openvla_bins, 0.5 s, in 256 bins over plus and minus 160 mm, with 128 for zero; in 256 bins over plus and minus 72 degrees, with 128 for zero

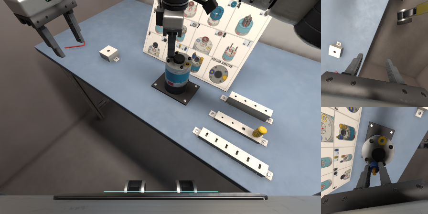R 34 -182 449, -1 54 84, -10 84 -53, 22. L -239 -164 375, 0 54 84, -44 76 -49, 59. Base. Head 0 57. Camera 439, 0 -54 -84

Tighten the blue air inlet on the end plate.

128 128 128 128 128 128 81 128 128 128 128 128 128 138 128 128 128 128 128
